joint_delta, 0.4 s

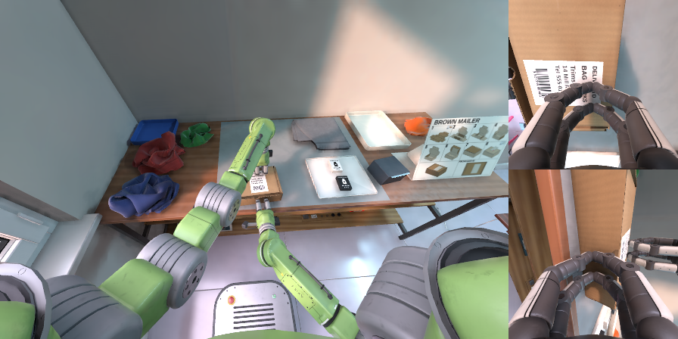R joints -40 -44 37 96 114 51 -131, 461 -64 35, 90 3 -44, 44 1 90, 0, tips 18 -6 146, 18 4 146, -18 5 147, -18 -5 147. L joints -27 40 26 35 42 -124 -106, 602 -68 84, 1 0 -100, 100 7 1, 0, tips 18 4 146, 18 -6 146, -18 -4 146, -18 6 146. Torso joints 698. Base. Head -4 52. Camera 107 -6 738, 61 -4 -79, -7 -100 0

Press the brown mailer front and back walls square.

R500500501501501500498500t500521488i500469480m500468479r500532479 L489426559534526461535500t500479487i500531481m500530481r500470481 B500500500 E500500
